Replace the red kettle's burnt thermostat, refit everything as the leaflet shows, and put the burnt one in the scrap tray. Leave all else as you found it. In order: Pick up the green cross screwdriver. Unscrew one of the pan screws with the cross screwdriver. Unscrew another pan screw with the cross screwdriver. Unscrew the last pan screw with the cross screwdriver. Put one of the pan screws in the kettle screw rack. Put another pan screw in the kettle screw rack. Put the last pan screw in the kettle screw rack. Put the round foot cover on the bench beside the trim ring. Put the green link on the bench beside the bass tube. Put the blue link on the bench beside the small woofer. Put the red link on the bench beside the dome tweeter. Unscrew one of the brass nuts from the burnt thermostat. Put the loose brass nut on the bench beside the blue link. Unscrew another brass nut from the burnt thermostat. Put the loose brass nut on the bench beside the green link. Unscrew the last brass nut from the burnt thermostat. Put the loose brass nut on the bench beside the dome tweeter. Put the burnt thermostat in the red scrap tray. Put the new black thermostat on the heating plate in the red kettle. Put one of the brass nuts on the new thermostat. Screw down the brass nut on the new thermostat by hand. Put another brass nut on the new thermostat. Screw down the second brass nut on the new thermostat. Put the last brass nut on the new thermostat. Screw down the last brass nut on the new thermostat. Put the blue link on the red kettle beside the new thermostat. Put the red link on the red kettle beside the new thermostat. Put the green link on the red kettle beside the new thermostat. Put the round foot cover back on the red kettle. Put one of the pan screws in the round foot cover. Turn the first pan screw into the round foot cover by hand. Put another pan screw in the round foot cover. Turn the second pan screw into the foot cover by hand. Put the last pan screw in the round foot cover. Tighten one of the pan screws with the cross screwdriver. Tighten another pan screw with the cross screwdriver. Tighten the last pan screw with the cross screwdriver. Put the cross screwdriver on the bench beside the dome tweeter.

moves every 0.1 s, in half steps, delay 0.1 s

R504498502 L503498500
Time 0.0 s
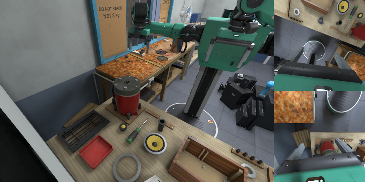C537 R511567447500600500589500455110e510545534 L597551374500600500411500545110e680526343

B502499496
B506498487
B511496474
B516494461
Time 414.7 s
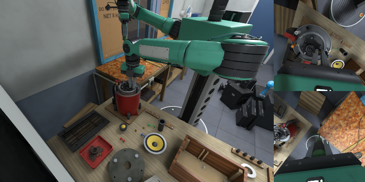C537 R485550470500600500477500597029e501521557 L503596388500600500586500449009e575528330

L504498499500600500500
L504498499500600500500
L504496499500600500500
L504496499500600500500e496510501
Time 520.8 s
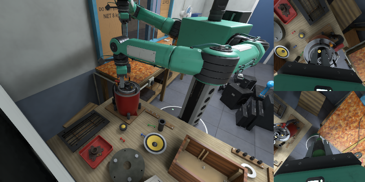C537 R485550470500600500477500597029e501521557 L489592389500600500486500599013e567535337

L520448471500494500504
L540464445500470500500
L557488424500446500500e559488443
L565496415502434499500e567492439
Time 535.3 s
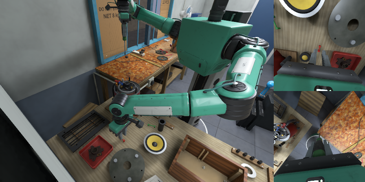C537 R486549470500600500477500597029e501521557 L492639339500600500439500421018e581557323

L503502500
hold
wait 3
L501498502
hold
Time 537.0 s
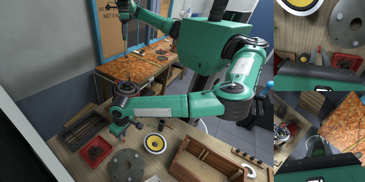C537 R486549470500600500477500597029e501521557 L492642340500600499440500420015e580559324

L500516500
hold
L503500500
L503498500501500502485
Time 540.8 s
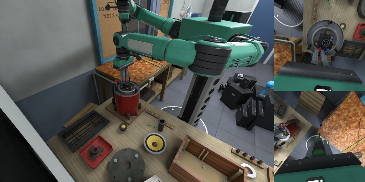C537 R486549470500600500477500597029e501522557 L491592402500600500438500421009e563532343

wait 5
L503500498
L505502496500502500500
L505506493
L503506495
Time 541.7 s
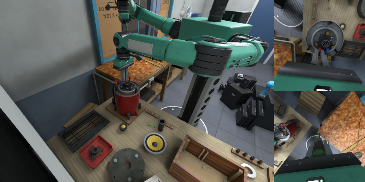C537 R486549470500600500477500597029e501522557 L491593401500600500438500422009e563533342

L503506498
L503508498
L502498499
L503498498
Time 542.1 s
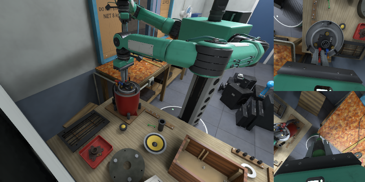C537 R486549470500600500477500597029e501522557 L491593401500600500438500422009e563533342

hold
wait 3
L503500498
hold
L503502500
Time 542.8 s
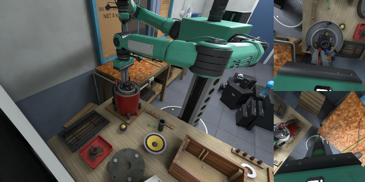C537 R486549470500600500477500597029e501522557 L491593401500600500438500422009e564533342

hold
L502502503
L500502503
hold
L500500500
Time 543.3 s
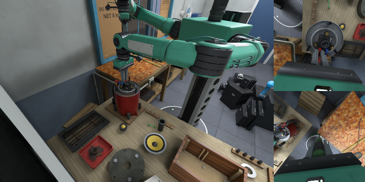C537 R486549470500600500477500597029e501522557 L491593401500600500438500422009e563533342

L502500499
L503500498
hold
L503500498
L504500499
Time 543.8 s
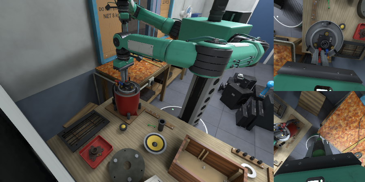C537 R486549470500600500477500597029e501522557 L491593401500600500438500422009e563533342

L504500502
hold
L501502502
hold
L503502500
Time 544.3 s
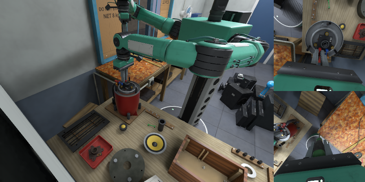C537 R486549470500600500477500597029e501522557 L491593401500600500438500422009e563533342

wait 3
L503504500
L503508500
L503510500
L501512502
L502500499500500500500
hold
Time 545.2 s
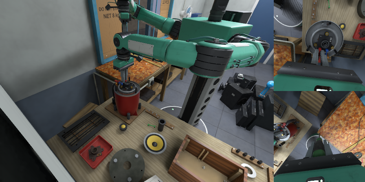C537 R486549470500600500477500597029e501522557 L491593401500600500438500422009e563533342

L501500502
hold
L503500500
hold
hold
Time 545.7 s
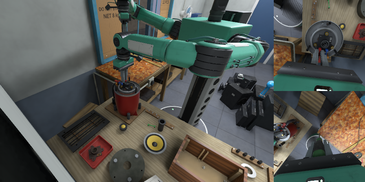C537 R486549470500600500477500597029e501522557 L491593401500600500438500422009e563533342

L502494503
L502490503
L503488500
L504490499
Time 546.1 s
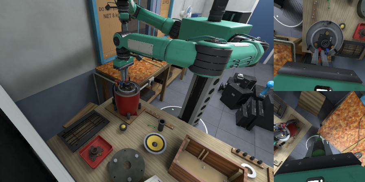C537 R485550470500600500477500597029e501522557 L491592401500600500438500422009e563532342

hold
hold
L502498499
hold
hold
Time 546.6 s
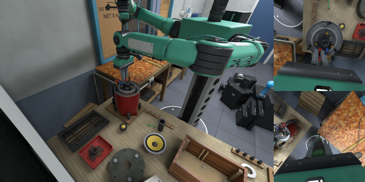C537 R486549470500600500477500597029e501522557 L491591401500600500438500422009e563532342

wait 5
L503502500
L501504502500498500500
L501506502
L503508500
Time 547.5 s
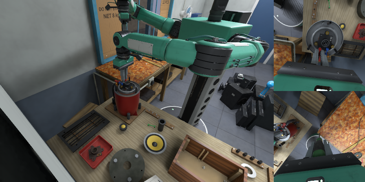C537 R486549470500600500477500597029e501522557 L490592402500600500439500421009e563532343

L503508498
L503506498
L504508499
L504508499
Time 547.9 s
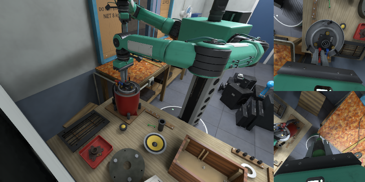C537 R486549470500600500477500597029e501522557 L491594401500600500439500421009e563533343

L503506500
L503508500
L503508500
L502498499
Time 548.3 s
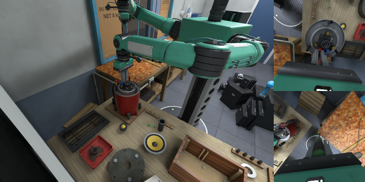C537 R486549470500600500477500597029e501522557 L490595401500600500439500421009e563534343

L503498500
hold
hold
hold
hold
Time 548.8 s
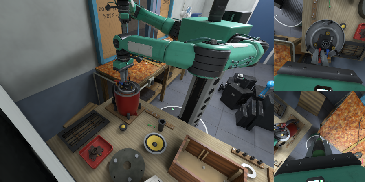C537 R486549470500600500477500597029e501522557 L490595401500600500439500421009e563534343

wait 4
L504496502
L503496500
L503498500
L504498499
hold
hold
hold
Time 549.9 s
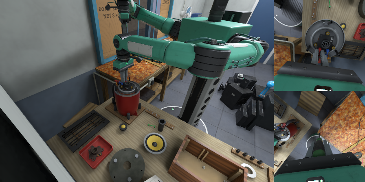C537 R486549470500600500477500597029e501522557 L490595402500600500439500421009e563534343

hold
L503498500500500500514
L504498499500500500506
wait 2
L502498499
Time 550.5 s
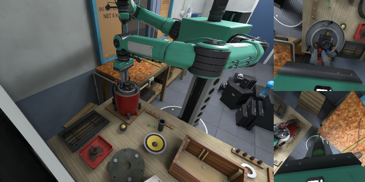C537 R486549470500600500477500597029e501522557 L491595402500600500438500421015e563534343

hold
hold
L503496500
L503480500
L505464496
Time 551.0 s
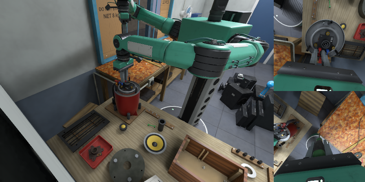C537 R486549470500600500477500597029e501522557 L491594402500600500439500421015e563533343

L519458482
L539462466
L564476446500496500500
L582492429500490500500
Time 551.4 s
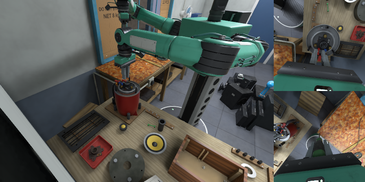C537 R486550470500600500477500597029e501522557 L496586397500600500439500421015e570529335

L587498423500488500500
L587498423502490499500
L585498424502490499500
L583504424500490500503e586504441
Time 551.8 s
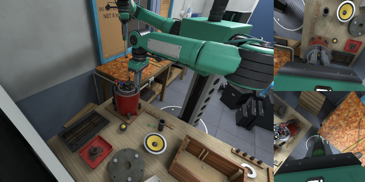C537 R486549470500600500477500597029e501522557 L514586380499600500445500416015e589530318

L574526433499490498500e577514452
L562554446500490497495e564524462
L543580461500490497500e543538473
L526594474500490500500
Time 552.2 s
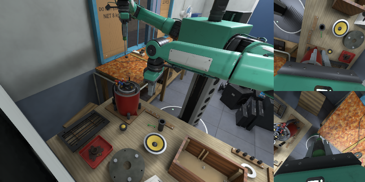C537 R486549470500600500477500597029e501522557 L529594366500600500452500412018e603534309

L519602482500490500505
L519604485500488500500
L515602490498488501500
Re498500497 L511602494498490501500e496546501
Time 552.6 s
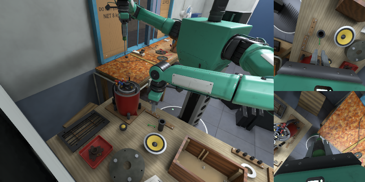C537 R486549470500600500477500597029e501522557 L533617362500600500460500408013e606546307

L506592498500490500500e493540503
L503576498501490502500
L502556499501490502500
L500536500500490500500
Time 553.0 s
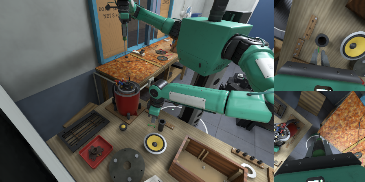C537 R486550470500600500477500597029e501522557 L533636362500600500467500406013e604554308

L500516500
hold
hold
hold
L503498500
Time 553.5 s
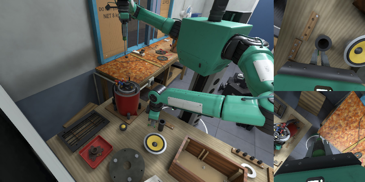C537 R486549470500600500477500597029e501522557 L533640362500600500470500405013e604555308

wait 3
L500510503498500501497
L499522506498500501506
L499524506
L500518503
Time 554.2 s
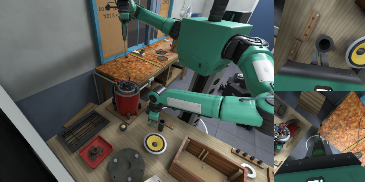C537 R486549470500600500477500597029e501522557 L533643362500600499470499405009e603557309

hold
hold
L500498500501500502491
hold
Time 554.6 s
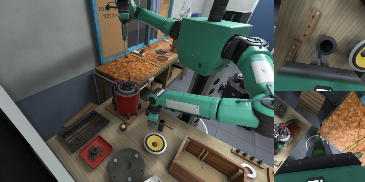C537 R486549470500600500477500597029e501522557 L533645363500600500470499405004e602558309

hold
hold
L503482500
L503460500
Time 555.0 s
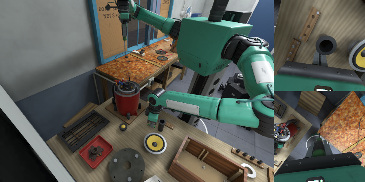C537 R486549470500600500477500597029e501522557 L533644363499600500470500405003e603558309

L500434500
L499414498e502456496
Re498502497 L496402501499506498500e499448498
Re498502497 L493396508500510497500e496450501
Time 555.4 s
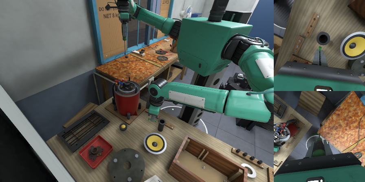C537 R486549470500600500477500597029e501522557 L532626362499600500468499405003e604548308

L492396516502510499500e491452505
L491396520500512500500
L489392519500512500500
L488394517500512500500
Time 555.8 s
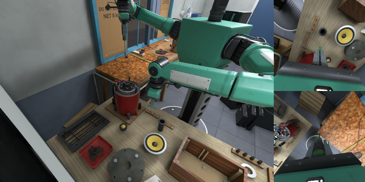C537 R486549470500600500477500597029e501522557 L529603366499600500460500408003e603538309

L476406527500512500500
L461420544500512500500
L443450563499512498500e425470547
L432476575500510500500e412480560
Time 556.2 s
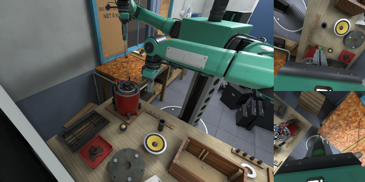C537 R486549470500600501477499597029e501522557 L521586375500600500452500412003e592530316

L432494572500510500500
L442502559501512502500
L461512541501512502500
L480520526500512503500
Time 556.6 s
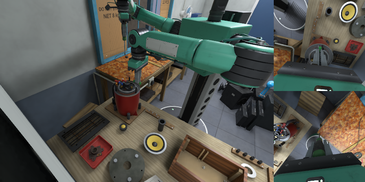C537 R485550470500600500477500597029e501522557 L508587389501600500445500417003e578529327

L494524512500512503500
L501522502500510500500
L503512498500506500500
hold
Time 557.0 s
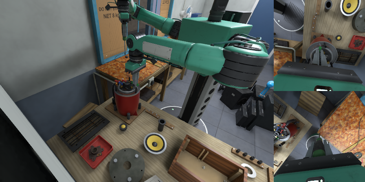C537 R486549470500600500477500597029e501522557 L507591390500600500439500421003e576532328

hold
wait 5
L503500500
L502502499
L503506498
